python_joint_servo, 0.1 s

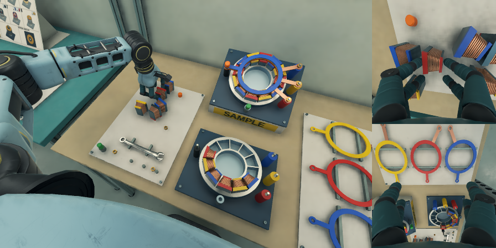R joints 134 74 -119 112 -75 98 36, 413 -340 1131, 0 0 -100, -100 0 0, 112, tips 19 -66 131, 19 66 131, -19 66 131, -19 -66 131. L joints 72 61 -83 91 75 -72 30, 538 330 931, 19 -1 -98, -98 4 -19, 35, tips 18 25 131, 19 -26 131, -19 -25 131, -19 25 131. Torso joints 756. Base. Camera 119 26 1443, 51 21 -83, 38 -93 0
right.servo_j([2.331, 1.293, -2.077, 1.949, -1.305, 1.713, 0.628])
right.gripper.move(0.112)
right.move_thumb(0.019, -0.066, 0.131)
right.move_index(0.019, 0.066, 0.131)
right.move_middle(-0.019, 0.066, 0.131)
right.move_ring(-0.019, -0.066, 0.131)
left.servo_j([1.255, 1.059, -1.447, 1.594, 1.316, -1.254, 0.518])
left.gripper.move(0.035)
left.move_thumb(0.018, 0.025, 0.131)
left.move_index(0.019, -0.026, 0.131)
left.move_middle(-0.019, -0.025, 0.131)
left.move_ring(-0.019, 0.025, 0.131)
torso.move(0.756)
base.move(0.000, 0.000, 0.000)

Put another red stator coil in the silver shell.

left.gripper.move(0.027)
left.move_thumb(0.018, 0.019, 0.131)
left.move_index(0.019, -0.025, 0.131)
left.move_middle(-0.019, -0.019, 0.131)
left.move_ring(-0.019, 0.019, 0.131)
